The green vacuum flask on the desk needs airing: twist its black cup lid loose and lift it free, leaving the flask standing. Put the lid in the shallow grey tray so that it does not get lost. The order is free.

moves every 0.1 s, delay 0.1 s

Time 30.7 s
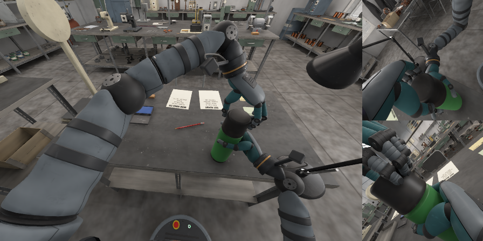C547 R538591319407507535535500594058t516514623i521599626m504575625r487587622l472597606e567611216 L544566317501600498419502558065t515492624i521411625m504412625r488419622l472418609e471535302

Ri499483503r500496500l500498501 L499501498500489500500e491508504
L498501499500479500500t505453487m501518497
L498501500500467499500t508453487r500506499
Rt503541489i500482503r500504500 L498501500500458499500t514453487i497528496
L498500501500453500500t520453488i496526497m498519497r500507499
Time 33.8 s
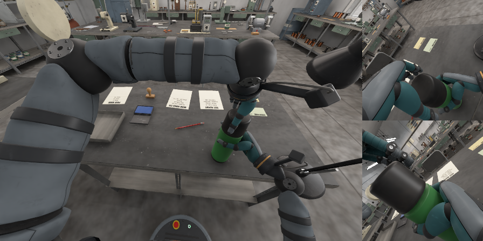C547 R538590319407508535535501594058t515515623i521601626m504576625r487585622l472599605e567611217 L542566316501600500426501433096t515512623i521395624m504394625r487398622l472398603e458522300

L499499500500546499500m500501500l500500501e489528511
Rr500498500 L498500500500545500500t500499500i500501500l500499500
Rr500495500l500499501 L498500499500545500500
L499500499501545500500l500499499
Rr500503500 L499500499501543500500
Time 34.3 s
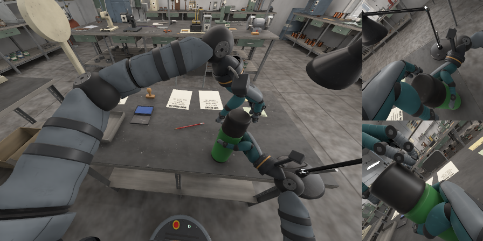C547 R538591319407507535535501594058t515515623i521601626m504576625r487584622l472599605e567611216 L543566317501600499401501512096t515511623i521400626m504395625r487395622l472396603e459536304

Rl499501500 L499500498500533499500
L499500498500517499500l500501501
Rt503540490i500485503r500498500 Ll500502501
Rm501494499r500494500l500498501 Ll500501501
Ll500499500
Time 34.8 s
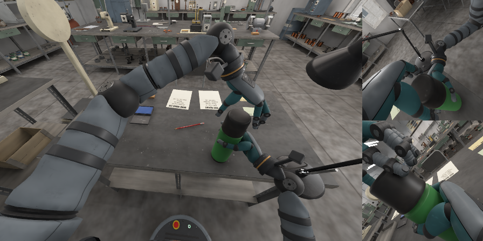C547 R538591319407507535535501594058t515515623i521601626m504576625r487585622l472600605e567611216 L543566317502600498409502541096t515511623i521400626m504395625r487395622l472398603e466539303

Rr500503500
hold
L499499500
Rr500499500
Ri499486503r500494500
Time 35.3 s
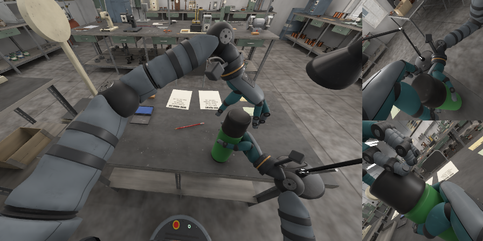C547 R538591319407508535535501594058t515515623i521601626m504576625r487588622l472600605e567611216 L543566317501600498409502541096t515511623i521400626m504395625r487395622l472398604e466538303

L499500498501500500500
Rm500493498r500502500
Lt500493501i500498499m500503500r500501500l500502501
L498500499500506500500t500487501i500504499m500508500r500507500l500507503e506496498
L499501498500512500500t500484501i500507499m500512500r500511500l500510505e512493496
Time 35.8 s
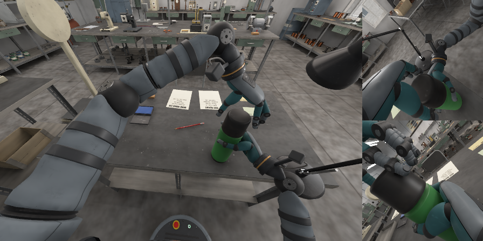C547 R538591319407508535535501594058t515515623i521601626m504576625r487587622l472600605e567611216 L543566317501600499410502544090t515505624i521401626m504398625r487397622l472402606e467537303

Rr500497500l500498501 L500501497500512500500t500487500i500507499m500512500r500511500l500511504
L499500497500508500500t500487500i500509499m500512500r500511500l500512502
L499500498500506500500t500497500i500512500m500512500r500511500l500512501
Rt504540490r500503500 L499500498i500512500m500504500r500511500l500511500
L499500498500493500500t500480499i500505501r500503500l500495499
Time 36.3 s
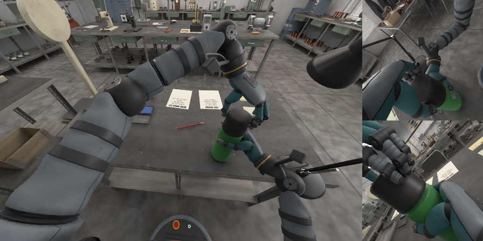C547 R538590319407508535535501594058t515516623i520602626m504576625r487585622l472600605e567611217 L544566316501600499418502557068t516497624i521414625m504413625r487416622l473421610e471536302

L498500499500480500500t501460493i500511500m500504499
Rr500497500 L498500499500468500500t504446485i499520498m500509498
Rr500494500 L498500498500460500500t505451486i499524497m500513498
Rt503539490r500496500 L499499498500456499500i499528497m501516498r500501500
Rr500503500 L500499499500455499500m501517498r501507499
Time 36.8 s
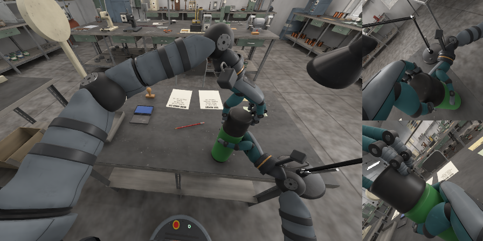C547 R539590319407507535535501594058t515516623i520602625m504576625r487583622l472600605e567611217 L543566317501600500400501500065t514489624i521409625m504409625r487415622l473413609e457533303

R498499499 L500499499500455500500l500501500
L500499499500455500500t506454486e502469490
Rr501500500 L500499499500454499500r500503500e511469488
Rr500496500 L499500499499451499500e522471485
L499500499499449500500r500501500e533477483
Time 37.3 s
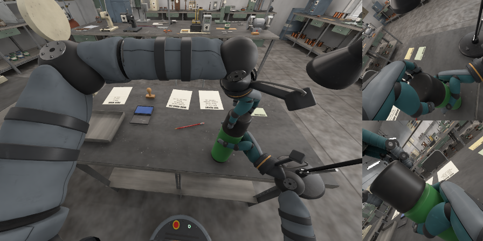C547 R538591320406507534535501594058t515516623i520602625m504576625r488586622l472600605e567611217 L543566316502600501435502424065t515489624i522410625m504410625r487417622l473414609e459517297

Ri501485503r500501500 L499499500500447500500e541493488
L499499500500448500500e543503490
L498499499500454500500r500503500e541502487
L498499499500464500500
Ri500485503r500497500 L498499499500480500500
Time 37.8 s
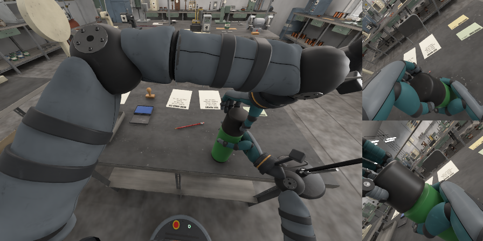C547 R538590320406508534534501594058t515516623i521603625m504576625r488587622l472600605e567611217 L543566315501600502516502401065t515489624i522410625m504410625r487417622l473414609e479515290

Lr500501500
Rr500499500
Rr500503500
Lt503468494i498519499m500511499
Lt501492500i500504500m500503500r500501500
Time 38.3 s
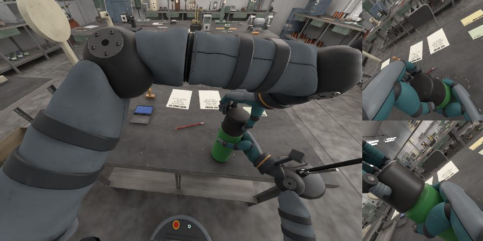C547 R538590320406508534535501594058t515516623i521603625m504576625r488587622l472600605e567611217 L542566315501600502521502402065t515490624i522410625m504410625r487417622l473414609e481515290

Rr500497500 L498499499t500501500i500499500m500499500r500499500l500499500
Rr500495500 L498498499t500501500i500498500m500498500r500498500l500498500
L498498499500503500500t500501500i500498500m500497500r500497500l500498500
Rr500503500 L499499499500516500500t500501500i500497500m500497500r500497500l500497500
L499499499500531500500t499506499i500494500m500494500r500493500l500494499
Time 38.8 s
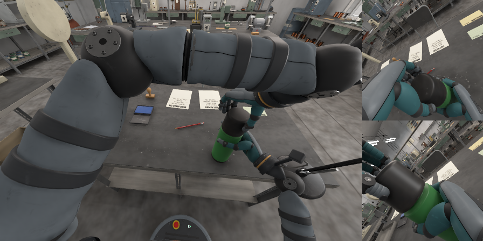C547 R538590320407508535535501594058t515516623i521603625m504576625r488584622l472600605e567611217 L542565316501600502511502401072t516494624i522407625m504407625r487414622l472412609e478515291

L498499499499543500500t499514499i500489500m500489500r500488500l500490497
Ri499485503r500499500l501498501 L498500499499551500500t499519498i499490499m500488500r500487500l500489495e459512518
Rr500495500 L499500498500553500500t500514499i499494499m500492500r500487500l500491496e461517517
L499500497500552499500t500505499l500493496e469524515
Rr500502500l500498501 L499500498500549499500t500499500e478528513
